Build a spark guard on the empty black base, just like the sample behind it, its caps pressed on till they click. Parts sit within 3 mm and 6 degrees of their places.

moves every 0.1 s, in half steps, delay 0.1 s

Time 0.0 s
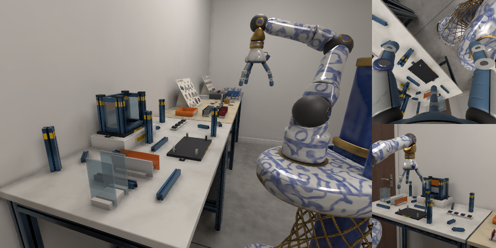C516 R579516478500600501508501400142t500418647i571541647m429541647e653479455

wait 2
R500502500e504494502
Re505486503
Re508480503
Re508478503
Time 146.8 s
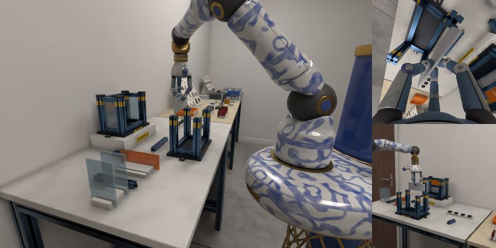C516 R495533458501600506405499530008t500491647i511507647m488507647e527462380

R500508500
R497506497
R497506494
R499506496
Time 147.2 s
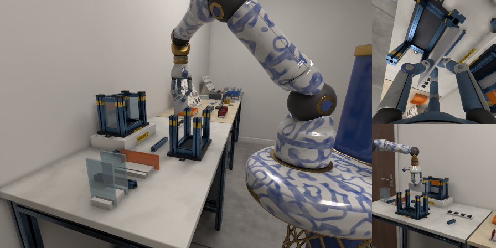C516 R495534458501600506405499530008t500491647i511507647m488507647e526462380

R500504500499500501500
R500504503496500501500
R501504504
R503504503496500501500
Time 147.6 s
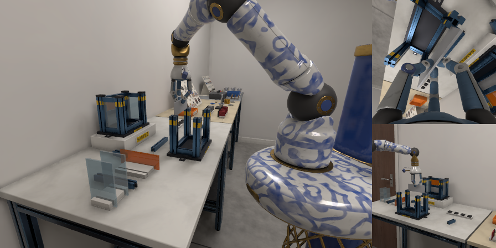C516 R494536458501600505405499530008t500491647i510507647m489507647e526462381

R501502501
R501502501499500501500
hold
hold
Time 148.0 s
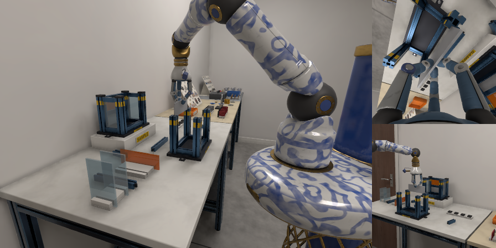C516 R495537458500600502405499530008t500491647i510507647m489507647e526462382

hold
R500520500e490510498
R500544500e483516499
R500556500e483518502
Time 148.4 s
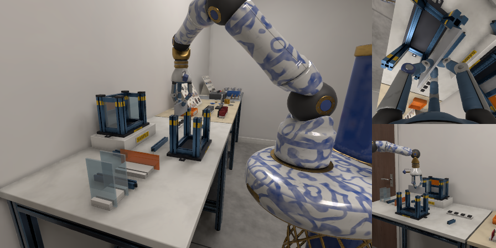C516 R495540458500600502405499530008t500491647i510507647m489507647e525463382

R501560501
R500562500
R500562500
R500562500
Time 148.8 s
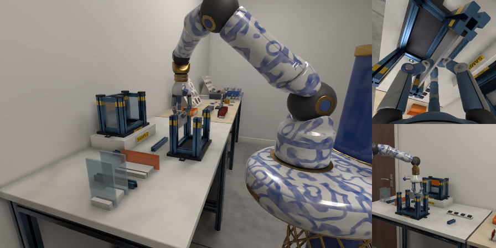C516 R495554458500600502405499530007t500491647i510507647m489507647e521467383

R501560501e481524506
R500552500e483524505
R499544499e486518505
R500528500e491512505
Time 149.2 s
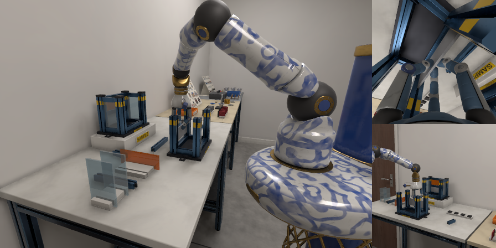C516 R495567458500600502405499530007t500491647i510507647m489507647e517473385

R500516500
R500510500
R500508500
R500506500
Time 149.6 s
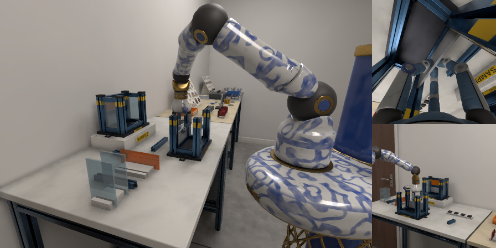C516 R495571458500600502405499530007t500491647i510507647m489507647e516475386

hold
Rt500502499i503499500m499500500
Ri504499500
Rm499499500
R499502501t500501499i500499500m500499500
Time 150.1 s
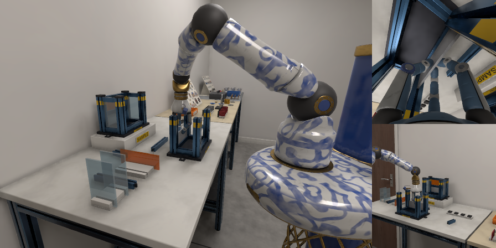C516 R495571458500600502405499530010t500490647i512508646m488508647e516475386

R496498501t500500499i498499500
R497476500t500499500i499500500m499500500
R497454500t500499500i500501500m498501500
R487444501t500499500i502502500m497502500
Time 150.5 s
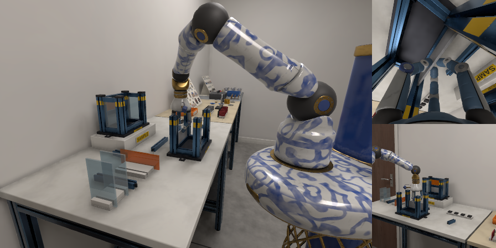C516 R494568458500600502405499530011t500488647i511508647m488508647e516474385

R474448504t500493500i505503500m495503500
R460464506t500488499i510505500m491505500e494510505
R449486506497500500500t500484499i514507500m487507500e482526513
R439514507t500483499i516508500m484508500
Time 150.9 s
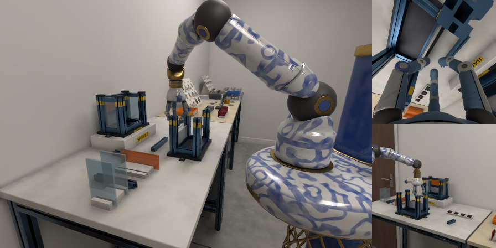C516 R488558459500600502405499530026t500480647i517511646m482511647e517472385

R436538509497498500500i511505500m489506500
R436550509t500493500m495503500
R437554508
R453550505
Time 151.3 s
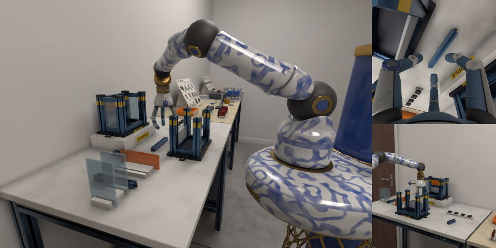C516 R474567461501600500404501529054t500465646i530517647m470518647e512482391

R473540503
R487522501500500503500
R496508501
hold
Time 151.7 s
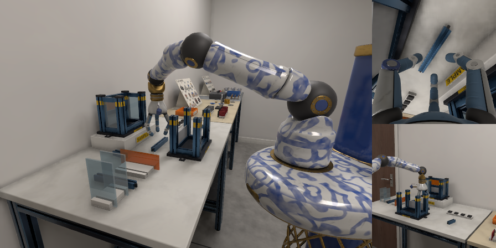C516 R468574461500600500404500529054t500465646i531518647m470518647e509490395

hold
hold
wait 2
R500518500
R500536500500502500500
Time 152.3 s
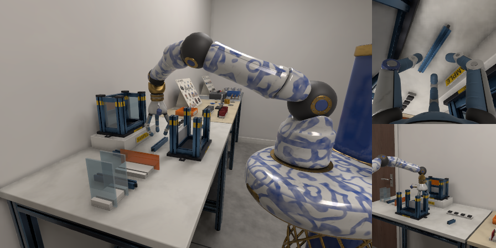C516 R468574462500600500404500529054t500465646i531518647m470518647e509489395

R500546500e489528499
R501546501
R500540500
R500528500
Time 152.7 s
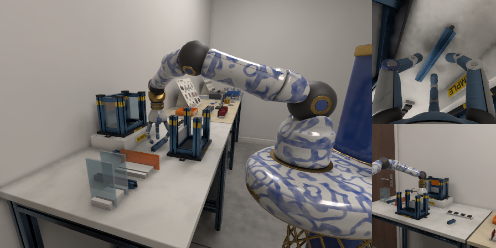C516 R468584462500600500405500530054t500465646i531518647m470518647e507495395

R500514500
R500504500
hold
hold
Rt500509500i491495500m509495500
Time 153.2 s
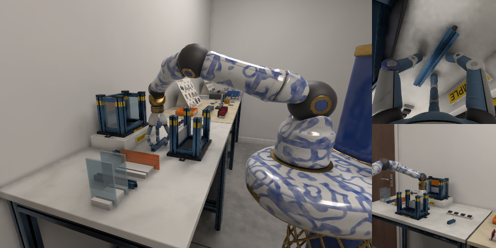C516 R468587462500600500405500530054t500465646i531518647m470518647e507496396

Rt500512501
Rt500512501i491495500m509494500
Rt500511500i494497500
Rt500509499i497498500m503498500
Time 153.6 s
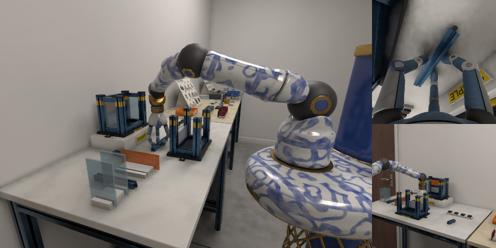C516 R468587462500600500405500530033t500477647i522513647m478513647e507496396

Rt500508499
Rt500510497i498498499m503498499
Rt500512496i498497499m504496498
Rt500512495i497495499m504494498
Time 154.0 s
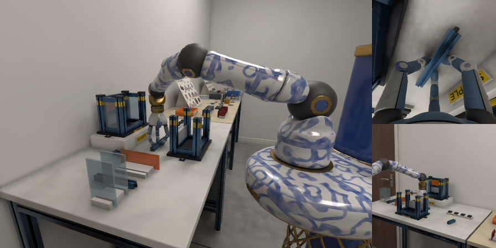C516 R468587462500600500405500530029t500482648i520514647m479514647e507496396

Rt500512493i496492498m505491497
Ri496490498m505489497
Rt500511492i495488496m505486495
R500494500
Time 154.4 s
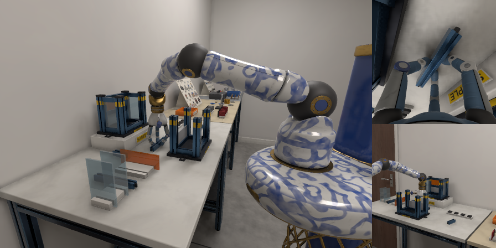C516 R468587462500600500405500530028t500482646i520513647m480513647e507496396

R500470500
R500440500
R506414497
R510396496e518452487
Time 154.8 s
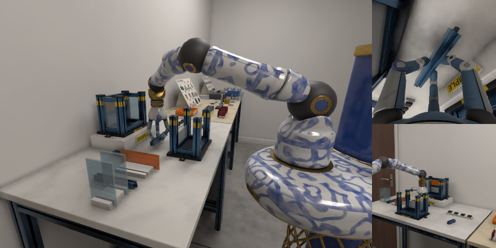C516 R468578462500600500405500530028t500480646i520511646m480510646e508493395

R514390495e521452484
R516392494e523450487
R519394494500502500500e525450489
R520396493e526454490
